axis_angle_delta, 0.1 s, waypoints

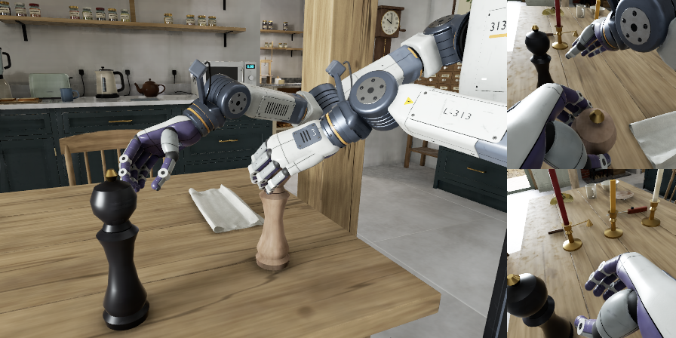R 815 -96 188, 36 58 -73, 85 -52 0, 36, tips 15 21 124, 21 72 125, 4 72 125, -13 73 122, -27 75 109. L 582 -83 187, 2 -66 -75, -100 -4 0, 50, tips 15 -14 124, 21 -80 125, 4 -78 125, -12 -71 121, -28 -73 109. Base. Camera 815 485 365, -31 -91 -27, -95 32 0

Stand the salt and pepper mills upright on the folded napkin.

right position: 0.2 1.2 1.2; rotation: 0.04 -0.06 1.00 0.7; gripper: 7.4; thumb: 0.0 -2.1 0.0; index: 0.0 2.0 0.0; middle: 0.0 1.8 0.1; ring: 0.0 1.8 0.0; little: 0.0 1.8 -0.1
left position: 0.0 0.1 0.1; gripper: 3.6; thumb: 0.3 -3.1 -0.8; index: 0.0 2.1 -0.4; middle: 0.1 1.2 -0.3; ring: 0.0 0.0 0.0; little: 0.0 0.0 0.0
base: 0.0 0.0 0.0
